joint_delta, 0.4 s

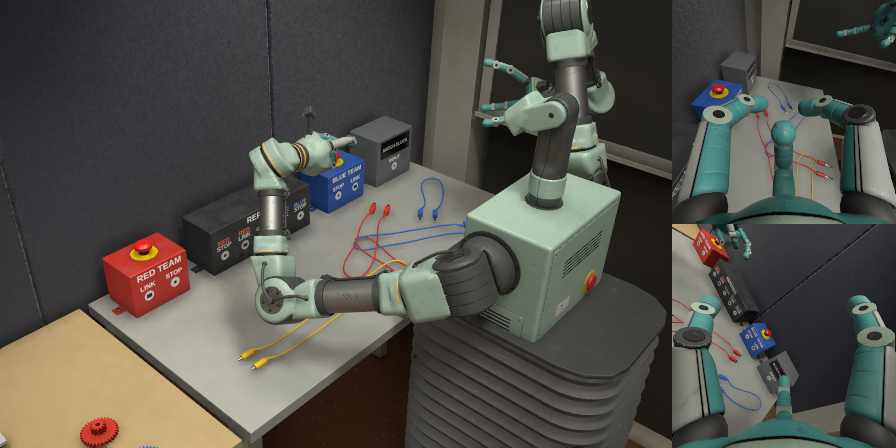R joints 161 4 106 142 26 140 38, 347 -311 386, 83 56 -7, 54 -76 36, 142, tips 0 -82 147, 71 41 147, -71 41 147. L joints 63 23 -24 99 -105 89 -100, 520 9 309, 7 -97 -24, -75 -21 63, 35, tips 0 27 140, 25 -15 147, 18 10 95. Torso joints 280. Base. Camera -476 1109 1027, 58 -63 -53, -73 -68 1

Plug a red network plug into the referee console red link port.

R501499499499499501501500 L594408269449434386713501t500500500i500500500m500500501 B500500500
